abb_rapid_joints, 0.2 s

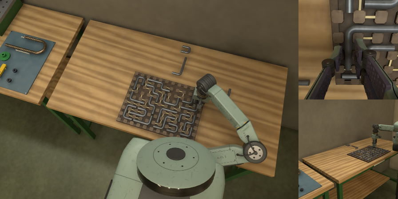R joints 74 105 -67 125 -64 99 -124, 574 -46 49, 0 0 -100, -1 100 0, 22. Torso joints 579. Base. Camera 8 12 1332, 36 15 -92, 31 -95 -3
MoveAbsJ [74.2,105.4,-67.4,125.3,-64.3,98.6,-124.5], vmax, fine, tool0;
g_MoveTo 21.5;
Set_torso [579.4];
Set_base [0.0,0.0,0.0];

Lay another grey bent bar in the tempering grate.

MoveAbsJ [74.4,106.2,-66.4,122.9,-63.4,99.9,-126.3], vmax, fine, tool0;
g_MoveTo 24.5;
Set_torso [578.4];
Set_base [0.0,0.2,0.0];
